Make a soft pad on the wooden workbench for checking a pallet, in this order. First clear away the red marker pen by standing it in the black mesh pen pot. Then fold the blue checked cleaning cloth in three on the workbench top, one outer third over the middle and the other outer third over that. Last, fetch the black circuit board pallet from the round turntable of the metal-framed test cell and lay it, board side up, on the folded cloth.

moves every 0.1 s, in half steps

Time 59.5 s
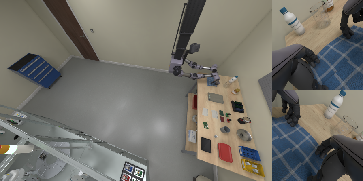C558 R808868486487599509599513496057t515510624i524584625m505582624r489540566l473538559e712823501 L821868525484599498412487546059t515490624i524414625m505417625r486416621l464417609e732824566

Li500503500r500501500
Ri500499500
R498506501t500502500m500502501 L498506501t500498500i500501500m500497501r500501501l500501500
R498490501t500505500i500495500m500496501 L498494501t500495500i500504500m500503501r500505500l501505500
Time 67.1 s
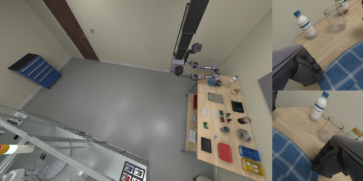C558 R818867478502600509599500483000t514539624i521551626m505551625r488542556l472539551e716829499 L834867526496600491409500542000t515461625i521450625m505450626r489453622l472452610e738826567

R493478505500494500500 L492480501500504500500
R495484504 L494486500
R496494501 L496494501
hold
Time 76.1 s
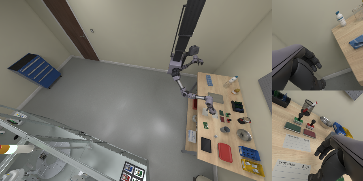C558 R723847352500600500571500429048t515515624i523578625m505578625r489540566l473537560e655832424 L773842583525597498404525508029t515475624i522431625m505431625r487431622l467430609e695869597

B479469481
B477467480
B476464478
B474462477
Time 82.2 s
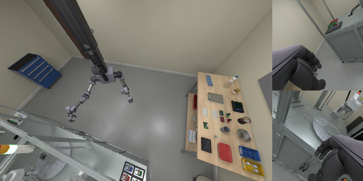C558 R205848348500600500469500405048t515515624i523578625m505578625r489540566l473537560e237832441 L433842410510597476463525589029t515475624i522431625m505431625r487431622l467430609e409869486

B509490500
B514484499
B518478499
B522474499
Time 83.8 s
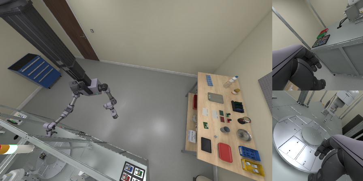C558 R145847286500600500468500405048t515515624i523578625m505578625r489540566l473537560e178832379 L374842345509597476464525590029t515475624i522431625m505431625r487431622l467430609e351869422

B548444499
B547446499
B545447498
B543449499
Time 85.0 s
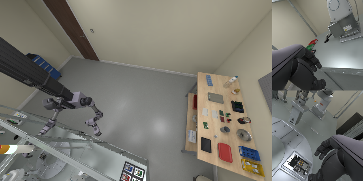C558 R092847233500600500467500405048t515515624i523578625m505578625r489540566l473537560e125832325 L322842290509597476465525590029t515475624i522431625m505431625r487431622l467430609e298869365

B514484500
B510488500
B506493500
hold
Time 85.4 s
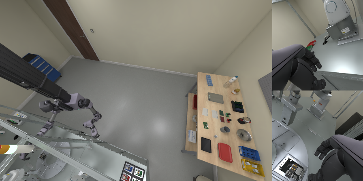C558 R086847227500600500467500405048t515515624i523578625m505578625r489540566l473537560e120832320 L315842284509597476465525590029t515475624i522431625m505431625r487431622l467430609e293869360

hold
hold
hold
hold
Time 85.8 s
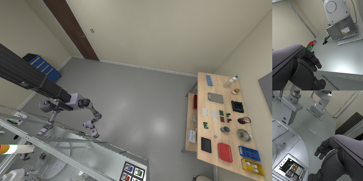C558 R086847227500600500467500405048t515515624i523578625m505578625r489540566l473537560e120832320 L316842284509597476465525590029t515475624i522431625m505431625r487431622l467430609e293869360

hold
hold
R507516495
R513534489
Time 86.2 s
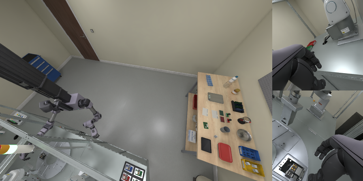C558 R086849227500600500467500405048t515515624i523578625m505578625r489540566l473537560e121832320 L315842284509597476465525590029t515475624i522431625m505431625r487431622l467430609e293869360

R519554482
R522564479500502500500
R522576479
R519578482
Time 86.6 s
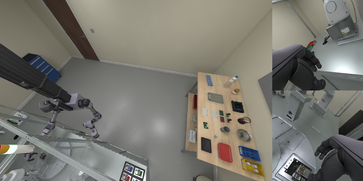C558 R091862222500600500467500406048t515515624i523578625m505578625r489540566l473537560e126836318 L315842284509597476465525590029t515475624i522431625m505431625r487431622l467430609e293869360

R513578489
R505568496
R500552500
R500536500
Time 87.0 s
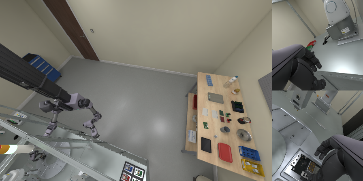C558 R093877221500600500467500406048t515515624i523578625m505578625r489540566l473537560e130839319 L315842284509597476465525590029t515475624i522431625m505431625r487431622l467430609e293869360

R499520498
hold
hold
hold
hold
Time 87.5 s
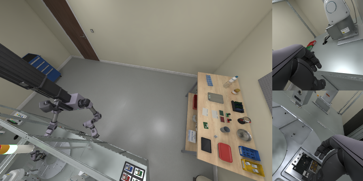C558 R092879221500600500467500406048t515515624i523578625m505578625r489540566l473537560e130840319 L315842284509597476465525590029t515475624i522431625m505431625r487431622l467430609e293869360

R501504502
R501510502500502500500
R500512500
R500512500
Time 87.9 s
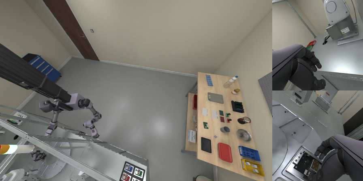C558 R093881221500600500466500406048t515515624i523578625m505578625r489540566l473537560e131840319 L315842284509597476465525590029t515475624i522431625m505431625r487431622l467430609e293869360

R500510500
R501512502
R501510502
hold
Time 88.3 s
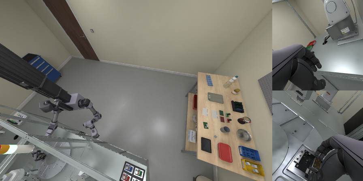C558 R093883221500600500466500406048t515515624i523578625m505578625r489540566l473537560e131841319 L315842284509597476465525590029t515475624i522431625m505431625r487431622l467430609e293869360

hold
hold
Rt500504500i500497500m500497500
Rt500506500i500495500m500495500
Rt500506500m500495500
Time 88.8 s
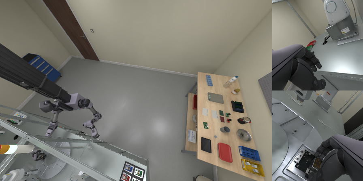C558 R093883221500600500466500406042t515519624i523575625m505575625r489540566l473537560e131841319 L315842284509597476465525590029t515475624i522431625m505431625r487431622l467430609e293869360

Rt500504500i500496500m500495500
Rt500504500i500496500m500495500
Rm500495500
Rt500504500i500496500m500495500
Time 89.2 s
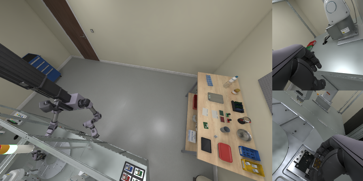C558 R093883221500600500466500406030t515524624i523570625m505569626r489540566l473537560e131841319 L315842284509597476465525590029t515475624i522431625m505431625r487431622l467430609e293869360

Rt500504500i500497500m500500499
Rt500504500i500496500m500501499
Rt500504500i500501500
Rt500504500
Rt500505499i500497500m500498500
Rt502517494i499489497m500491497r500500498l500500498
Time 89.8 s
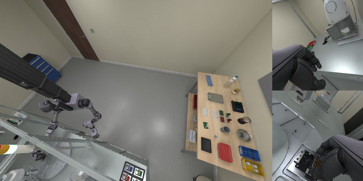C558 R093883221500600500466500406025t515529624i522569625m505570625r489540566l473538560e131841319 L315842284509597476465525590029t515475624i522431625m505431625r487431622l467430609e293869360

Rt503528488i499483495m500485494r500500497
R500492500t504532486i499481494m500484493r500500497l500500497
R500472500m500484494r500500497
R499448498r500500497l500500498
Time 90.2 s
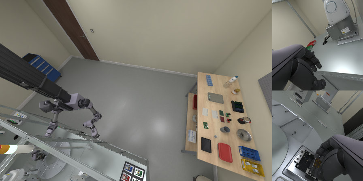C558 R093880221500600500466500406022t515531624i522568625m505568624r489540562l473538556e130841319 L315842284509597476465525590029t515475624i522431625m505431625r487431622l467430609e293869360

R499428498r500500497l500500498
R499414498r500500497l500500498
R499406498
R499410498r500501498l500501498
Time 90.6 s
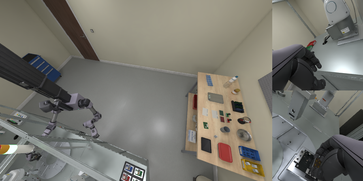C558 R093862221500600500466500406022t515531624i522568625m505568625r489540558l473538554e128837318 L315842284509597476465525590029t515475624i522431625m505431625r487431622l467430609e293869360

R499416498
R500430500
R500448500r500501499l500501498
R500466500
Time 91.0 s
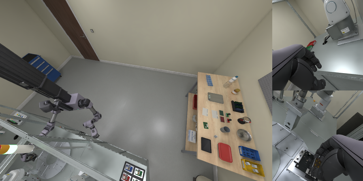C558 R093848221500600500466500406022t515531624i522568625m505568625r488542557l473539552e127831315 L315842284509597476465525590029t515475624i522431625m505431625r487431622l467430609e293869360

R500484500
Rr500501499l500501499
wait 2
B499501500
B497503501
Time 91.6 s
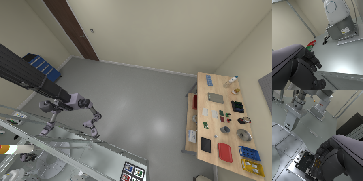C558 R093847221500600500466500406022t515531624i522568625m505568625r488543556l472540550e127831314 L315842284509597476465525590029t515475624i522431625m505431625r487431622l467430609e293869360

B493507503
B489512505
B485516506
B482519508
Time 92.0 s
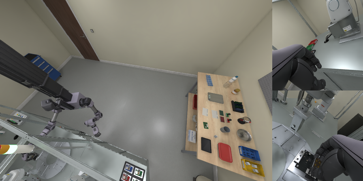C558 R099847224500600500467500406022t515531624i522568625m505568625r488543556l472540550e132831318 L321842290509597476464525590029t515475624i522431625m505431625r487431622l467430609e298869366

B478523509
B474527511
B471530512
B468533514
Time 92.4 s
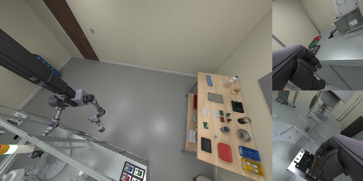C558 R112847231500600500470500405022t515531624i522568625m505568625r488543556l472540550e145831327 L332842303510597477462525589029t515475624i522431625m505431625r487431622l467430609e309869381

B466536514
B462539516
B460541517
B457544518
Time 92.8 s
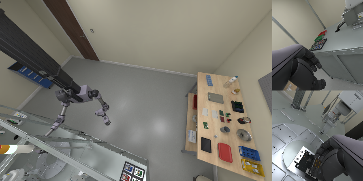C558 R138847246500600500475500403022t515531624i522568625m505568625r488543556l472540550e163831341 L353842329511597477457526587029t515475624i522431625m505431625r487431622l467430609e324869403

B456545518
B453548520
B452549520
B451550520
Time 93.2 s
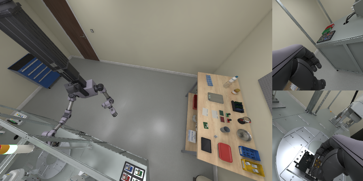C558 R165848264500600500480500402022t515531624i522568625m505568625r488543556l472540550e185831361 L376842359513597478452525584029t515475624i522431625m505431625r487431622l467430609e342869431

B450551521
B448552522
B448553522
B449553521
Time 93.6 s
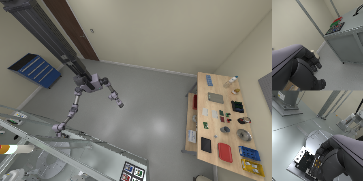C558 R194848285500600500487500401022t515531624i522568625m505568625r488543556l472540550e207831383 L398842395514597479447525581029t515475624i522431625m505431625r487431622l467430609e359869464

B448553521
B448553521
B449551521
B451550521
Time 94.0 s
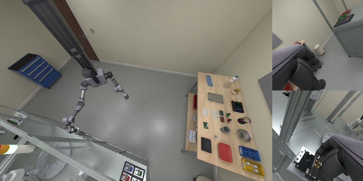C558 R221848309500600500493500400022t515531624i522568625m505568625r488543556l472540550e228831407 L417842431515597480442525577029t515475624i522432625m505431625r487431622l467430609e374869497

B452549521
B455547519
B456545518
B457544518
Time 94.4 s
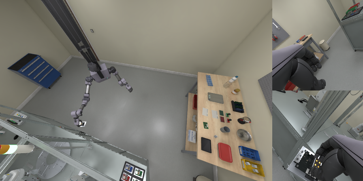C558 R244847331500600500499500400022t515531624i522568625m505568625r488543556l472540550e245831430 L433842464516597480437526573029t515475624i522431625m505431625r487431622l467430609e386869529

B459542517
B463538515
B467535514
B470531513
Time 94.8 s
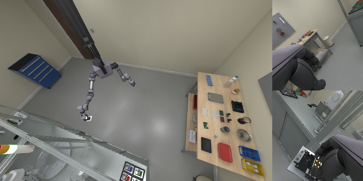C558 R262848351500600500504500400022t515531624i522568625m505568625r488543556l472540550e259831449 L444842493517597481434525570029t515475624i522432625m505431625r487431622l467430609e395869555

B472529512
B476525510
B479522509
B483518507
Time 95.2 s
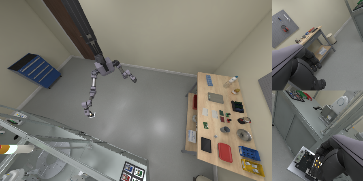C558 R274848364500600500507500400022t515531624i522568625m505568625r488543556l472540550e267831463 L451842512518597482431525568029t515475624i522432625m505431625r487431622l467430609e400869573

Rt506531487 B487514506
B491510504
B494506502
hold
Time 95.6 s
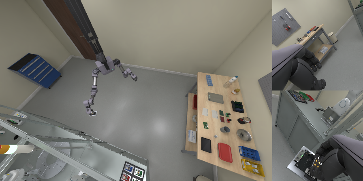C558 R278848370500600500508500400022t516530624i522568625m505567625r488543556l472540550e270831468 L454842520518597482431525567029t515475624i522431625m505431625r487431622l467430609e401869580

hold
R499496496
Rt503531486m500486494
hold
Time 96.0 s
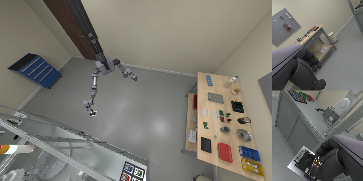C558 R278847369500600500508500400022t516530624i522568625m505567625r488543556l472540550e270830468 L454842520518597482431525567029t515475624i522431625m505431625r487431622l467430609e401869580

hold
hold
hold
B502500502
B506501505
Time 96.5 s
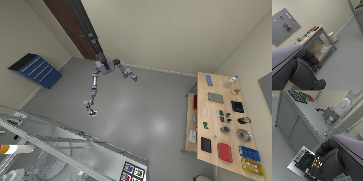C558 R278847369500600500508500400022t516531624i522568625m505567625r488543556l472540550e271830468 L454842520518597482431525567029t515475624i522431625m505431625r487431622l467430609e402869580

B511503508
B515504510
B519504513
B522505517
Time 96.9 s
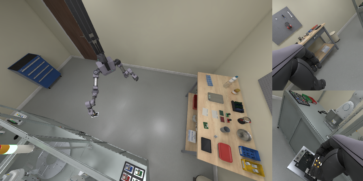C558 R289848364500600500512500401022t516531624i522568625m505567625r488543556l472540550e278830462 L460842520519597483428525565029t515475624i522432625m505431625r487431622l467430609e406869578

B526506520
Rt502531487 B530507522
B534509525
B537510528
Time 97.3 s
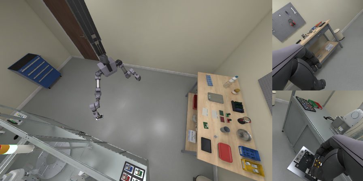C558 R313847353500600500518500402022t515531624i522567625m505568625r488543556l472540550e296830450 L473843520520597484424525560029t515475624i522431625m505431625r487431622l467430609e415869574

B541510530
B544511532
B547512536
B549513537
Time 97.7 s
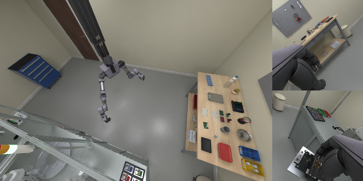C558 R350847339500600500528500404022t514531624i522567625m505568625r488543556l472540550e323830434 L493842521521597486419526552029t515475624i522431625m505431625r487431622l467430609e430869570

B553514539
B556515542
B558515544
B561516546
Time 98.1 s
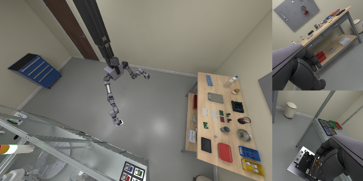C558 R398847327500600500540500408022t514531624i522567625m505568625r488543556l472540550e360830419 L517842526523597489413526542029t515475624i522431625m505431625r487431622l467430609e448869566

B563517547
B566518549
B567518550
Rt505531487m500485494 B567518550
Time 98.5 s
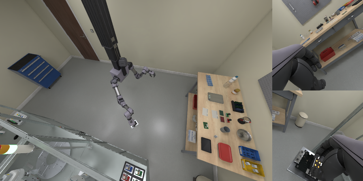C558 R457847322500600500553500415022t514531624i522567625m505568625r488543556l472540550e405830406 L545842535525597492408526528029t515475624i522431625m505431625r487431622l467430609e471869565

B569519553
B571520554
B571520553
B572520553
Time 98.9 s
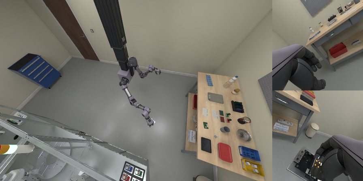C558 R520847325500600500566500425022t515531624i522567625m505568625r488543556l472540550e455830400 L573842550525597496404526513029t515475624i522431625m505431625r487431622l467430609e495869568

B574520556
B573520555
B573520555
B573520555
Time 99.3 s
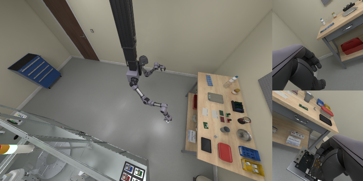C558 R576847337500600500576500435022t515531624i522567625m505568625r488543556l472540550e508830403 L596842568526597500403526499029t515475624i522431625m505431625r487431622l467430609e519869575

B573520555
B570520553
B570519552
B570519553
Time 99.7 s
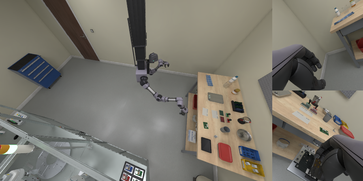C558 R637847360500600500586500448022t515531624i522567625m505568625r488543556l472540550e559830414 L618842591525597504405526483029t515475624i522432625m505431625r487431622l467430609e541869586

B569519552
B568519551
B564517548
B562516546
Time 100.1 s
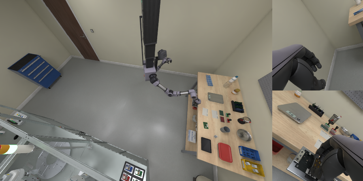C558 R697847396500600500593500464022t515531624i522567625m505568625r488543556l472540550e604830432 L638842620524597509409526467029t515475624i522431625m505431625r487431622l467430609e561869599

B561516546
B558516543
B555515541
B553514540
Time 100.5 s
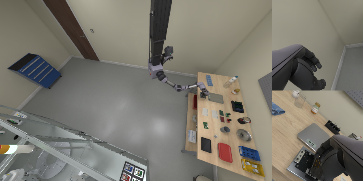C558 R737847430500600500597500477022t515531624i522567625m505568625r488543556l472540550e641830453 L649842644523597512414526455029t515475624i522431625m505431625r487431622l467430609e576869613

B550513538
B547512535
B545511533
B541510530
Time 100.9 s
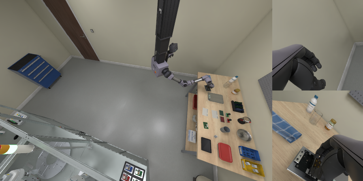C558 R764847458500600500599500487022t515531624i522567625m505568625r488543556l472540550e669830474 L655842662522597514419526447029t515475624i522431625m505431625r487431622l467430609e586869625

B537509528
B534508526
B530508523
B527507520
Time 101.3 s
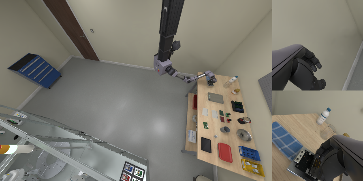C558 R786847486500600500600500496022t515531624i522567625m505568625r488543556l472540550e687830491 L659842679520597516424526440029t515475624i522431625m505431625r487431622l467430609e593869635

B523505517
B519504514
B515503511
B511503508
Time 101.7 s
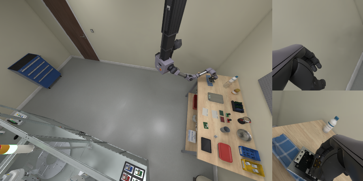C558 R795847499500600500600500500022t515531624i522567625m505568625r488543556l472540550e697830501 L661842687519597517427526437029t515475624i522431625m505431625r487431622l467430609e597869641

B507502505
hold
hold
hold
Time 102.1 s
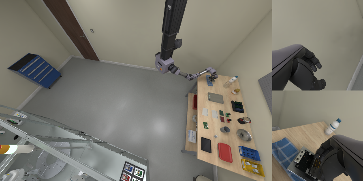C558 R798847503500600500600500501022t515531624i522567625m505568625r488543556l472540550e699830503 L661842690519597517428525436029t515475624i522431625m505431625r487431622l467430609e597869642

hold
hold
hold
hold
